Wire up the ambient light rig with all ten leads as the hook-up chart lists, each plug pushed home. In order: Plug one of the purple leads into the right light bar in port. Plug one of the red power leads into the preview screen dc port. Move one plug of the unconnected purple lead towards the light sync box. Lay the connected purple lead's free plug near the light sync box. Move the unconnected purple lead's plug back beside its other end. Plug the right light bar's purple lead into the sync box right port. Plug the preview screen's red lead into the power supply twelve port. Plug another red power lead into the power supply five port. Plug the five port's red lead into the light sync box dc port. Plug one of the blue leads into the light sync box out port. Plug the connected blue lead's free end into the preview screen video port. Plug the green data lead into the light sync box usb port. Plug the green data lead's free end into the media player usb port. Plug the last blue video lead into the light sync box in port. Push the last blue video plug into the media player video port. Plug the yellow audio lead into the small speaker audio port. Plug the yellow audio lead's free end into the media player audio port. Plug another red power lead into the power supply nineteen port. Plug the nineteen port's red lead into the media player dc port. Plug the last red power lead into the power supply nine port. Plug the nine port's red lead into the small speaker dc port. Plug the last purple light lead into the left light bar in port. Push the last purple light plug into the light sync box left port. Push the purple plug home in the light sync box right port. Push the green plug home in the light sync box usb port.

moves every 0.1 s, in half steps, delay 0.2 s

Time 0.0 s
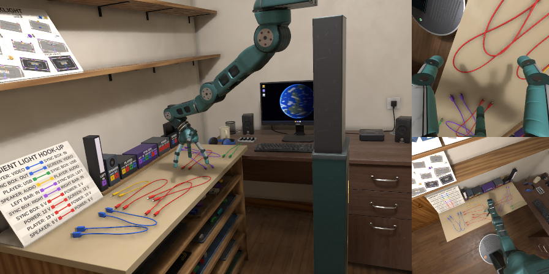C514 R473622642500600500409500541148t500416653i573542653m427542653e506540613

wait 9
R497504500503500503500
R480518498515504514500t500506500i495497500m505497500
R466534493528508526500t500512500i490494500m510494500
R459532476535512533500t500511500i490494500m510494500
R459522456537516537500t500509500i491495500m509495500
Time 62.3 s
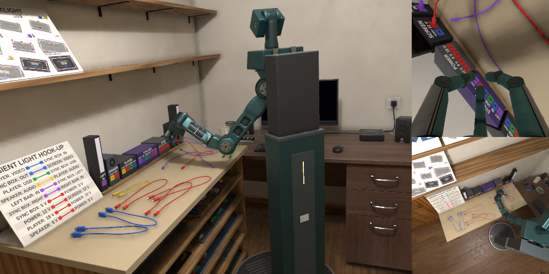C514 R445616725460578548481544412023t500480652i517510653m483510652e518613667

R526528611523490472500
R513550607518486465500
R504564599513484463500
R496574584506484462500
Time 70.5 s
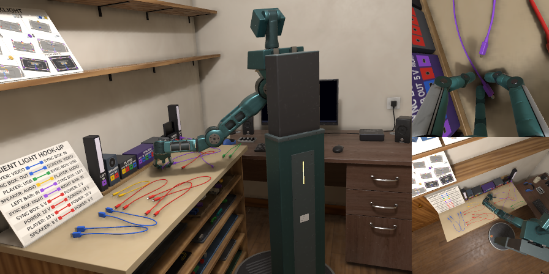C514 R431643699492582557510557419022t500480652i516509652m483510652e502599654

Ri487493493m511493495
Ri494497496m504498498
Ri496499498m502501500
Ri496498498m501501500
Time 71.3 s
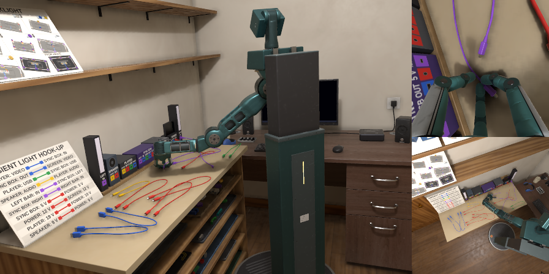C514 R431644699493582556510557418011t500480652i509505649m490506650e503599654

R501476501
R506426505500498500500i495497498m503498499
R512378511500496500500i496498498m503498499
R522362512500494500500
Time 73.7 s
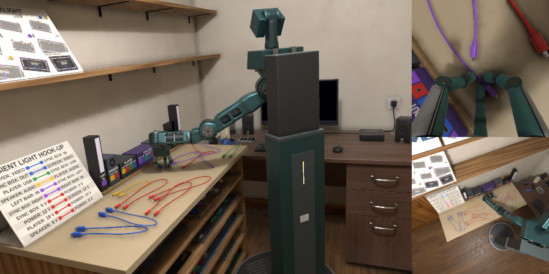C514 R432644699501592539495539408014t500481652i511507651m488507651e496590658

hold
Ri493496496
Rm507496496
hold
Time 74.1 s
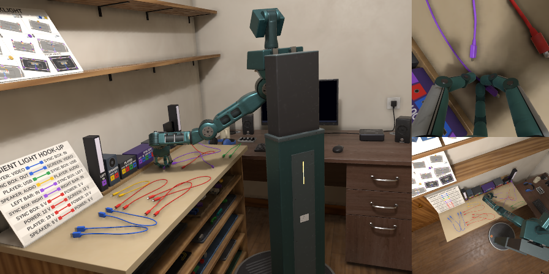C514 R433644699501592539495539408009t500481652i508504649m491505649e496590658

hold
hold
hold
hold
hold
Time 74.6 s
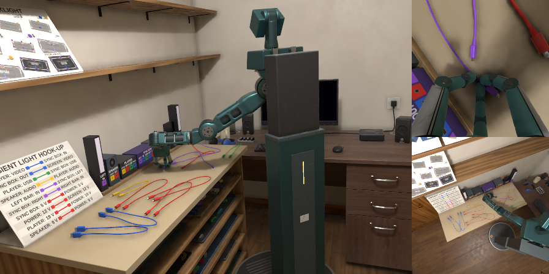C514 R433644699501592539495539408009t500481652i508504649m491505649e496590658

R501500501
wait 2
R500490500
R500474500
R504434504503496500500
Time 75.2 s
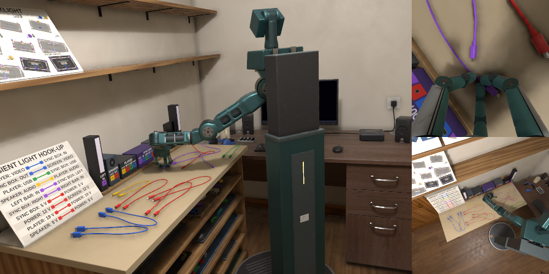C514 R433644699501592539495539408009t500481652i508504649m491505649e497591658

R509396508506490500500
R513378509507488498500
R528382505507488498500
R544394497508486500500
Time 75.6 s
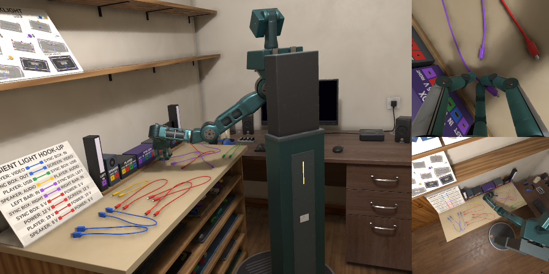C514 R433631700500591541499541409009t500481652i508504649m491505649e499594658

R560412488511488500500
R577426478511492500500
R589444468511494500500
R596462461510496498500
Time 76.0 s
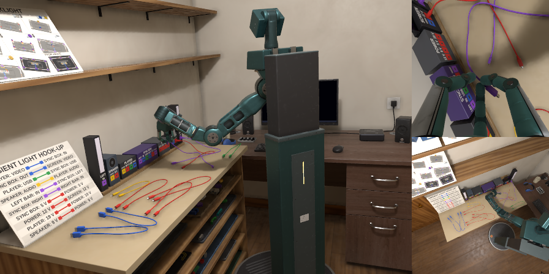C514 R442608700495588546507547412009t500481652i508504649m491505649e502599657

R596490452507498498500
R593516447504500498500
R581544444
R566566446499502499500
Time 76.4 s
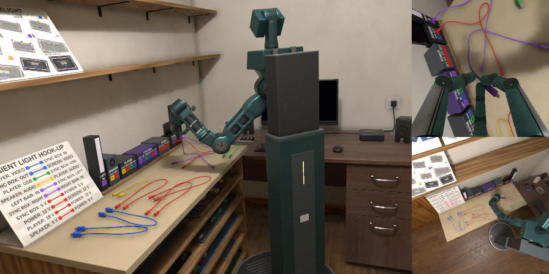C514 R462599692493585552510552415009t500481652i508504649m491505649e511608651

R548584451496502499500
R535592456493502496500
R527592462491504498500
R521590468490504499500
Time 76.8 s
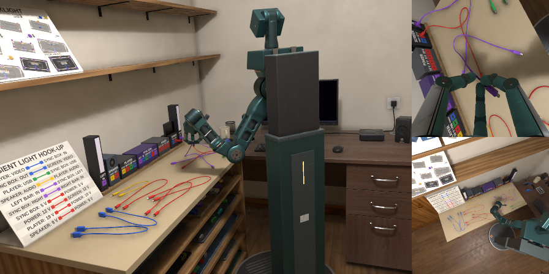C514 R477612680493586551510552415009t500481652i508504649m491505649e527619646

R516584477489502498500
R509578484489502498500
R505566488490502499500
R502554491493502499500
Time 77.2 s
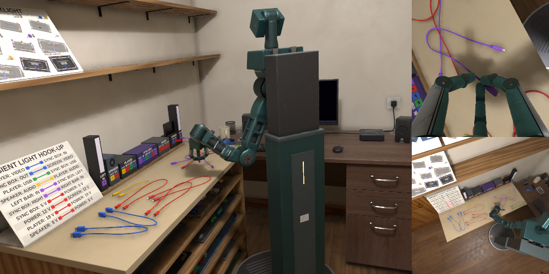C514 R481632673495589546509546412009t500481652i508504649m491505649e538625647

R501532496
R500510500497500500500
R500500500
hold
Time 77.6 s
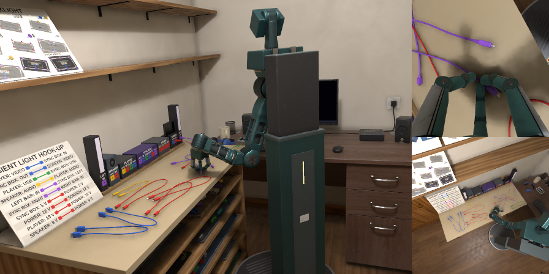C514 R482643671497591541508542409009t500481652i508504649m491505649e543627648

Rt500501500i509505503m492504503
Ri511506504m491505504
R499498501i511507504m490506504
R499484501i504503502m496502502
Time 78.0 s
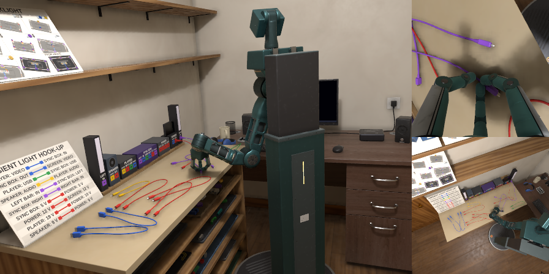C514 R482643671496591541508541409010t500481652i508505649m490506649e543627648

R499472501499500504500
R499466504488504527500i499499500m501499500
R499468510475508556500
R499470516467512568500
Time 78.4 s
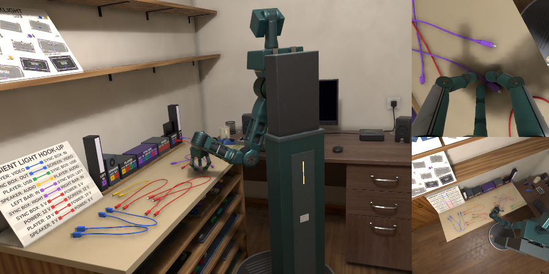C514 R482640671495591540507540409023t500482652i518510653m482510653e542626648

R498472520463516569500
R492474523462522568500
R488476525460526564500
R487476526457530558500i499500500
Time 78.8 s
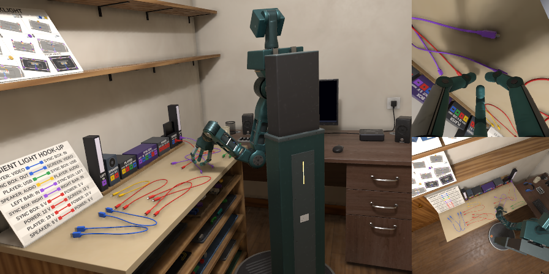C514 R480633674456587522485517403021t500482652i517510653m484509653e552629653

R488476527454532556500
R488478527451536553500
R487480526450538552500
R484482526447538549500
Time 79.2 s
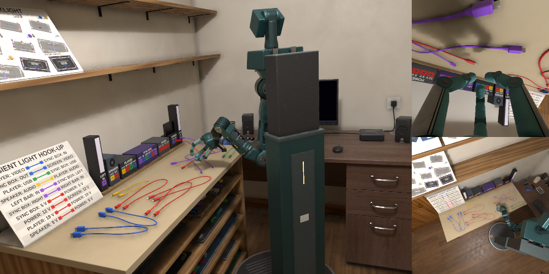C514 R477628679424564510466474409021t500482652i516509653m484509653e563631656

R483484528445536545500
R483484528442536542500
R483486528441538541500
R483488528438538538500
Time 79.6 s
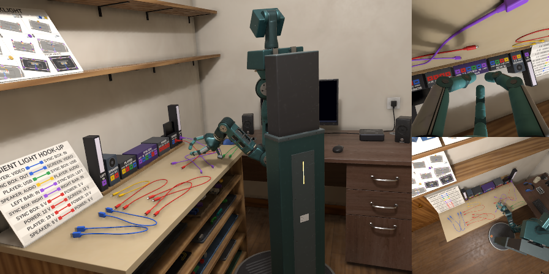C514 R473623685408538514462430440021t500482652i516509653m484509653e568631656

R483490525438536535500
R483490525436534534500
R483492525435534532500
R483494525435534530500
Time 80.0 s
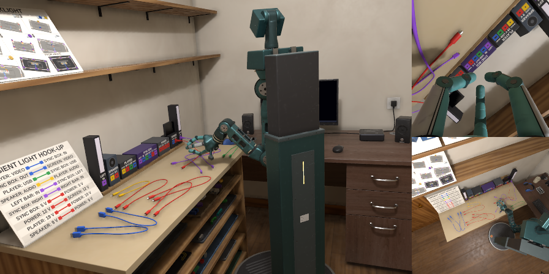C514 R469620691406520527476404488021t500482652i516509653m484509653e569631656

R483494525433532528500
R481494526430530525500
R483494528429530524500
R483496528429528521500
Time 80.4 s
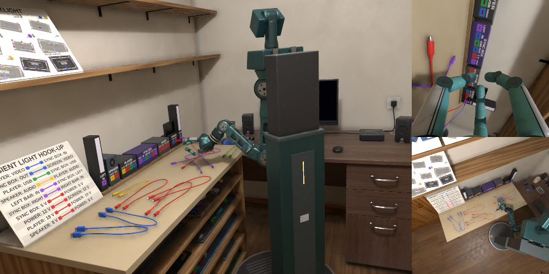C514 R465618697411516542502408539021t500482652i516509653m484509653e566631658

R481498526429526518500
R483500525426526516500
R485502525426524516500
R487500526424522514500
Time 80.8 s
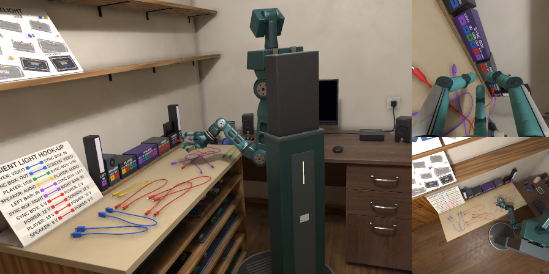C514 R461617703418527549528443578021t500482652i516509653m484509653e560631661

R487500526423520510500
R485502525422518507500
R485504525422518505500
R487504523422516502500
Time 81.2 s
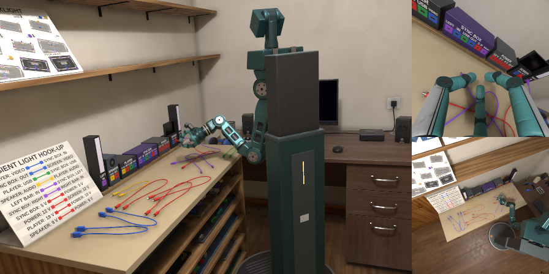C514 R458618708422547542546496589021t500482652i516509653m484509653e554629668

R487506523422512499500
R488508522421510498500
R490508520425510496500
R495506512452506496500
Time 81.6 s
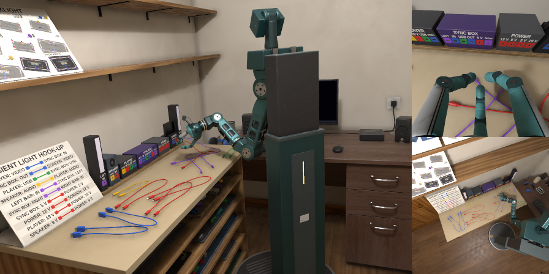C514 R455620712425564517555546570021t500482652i516509653m484509653e548626676

R499502504
hold
hold
R500498500500500500500
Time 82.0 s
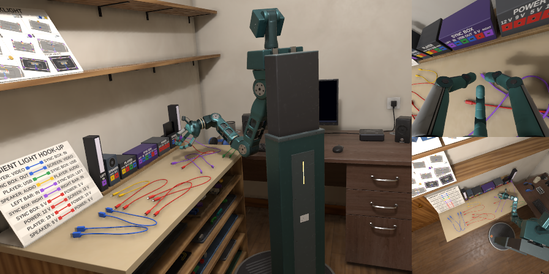C514 R454621714427568496559566547021t500482652i516509653m484509653e546624682

R500486500e501484499
R500468500e501466499
R501454499e500456500
R501450499e499456501
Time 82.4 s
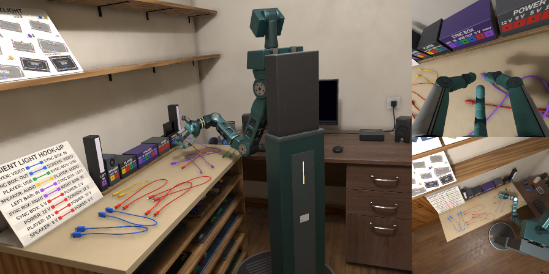C514 R454619714427568496559566547021t500482652i516509653m484509653e546623682

R500452500e499456501
R499460501e501458499
R500476500e503468497
hold
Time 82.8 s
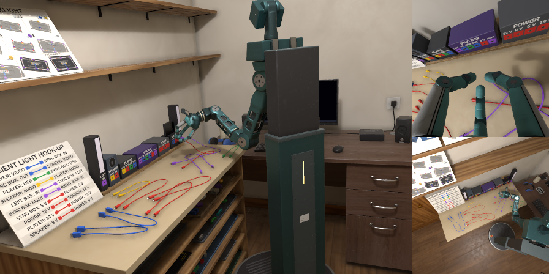C514 R454609714427568496559566547021t500482652i516509653m484509653e546613682

hold
hold
hold
hold
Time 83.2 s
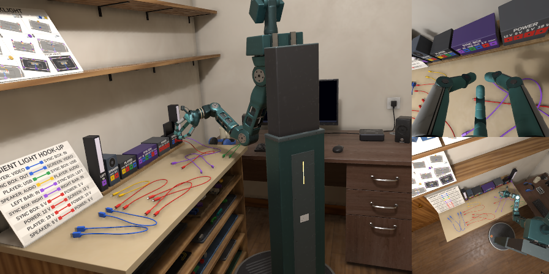C514 R454606714427568496559566547021t500482652i516509653m484509653e546609682

B500500499
B500500494
B500500486
B500500478
R500500503 B500500471
